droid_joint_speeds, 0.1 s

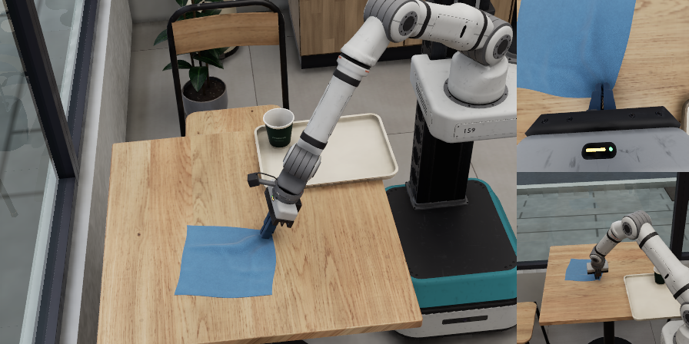R joints 56 53 88 -34 21 59, 410 -591 16, 4 -41 -91, -100 -9 0, 2. Torso joints 441. Camera 1754 -642 1421, -74 2 -67, 8 99 -6

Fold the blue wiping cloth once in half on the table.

[0.00, 0.00, 0.00, 0.00, 0.00, 0.00, 0.96, 0.000]
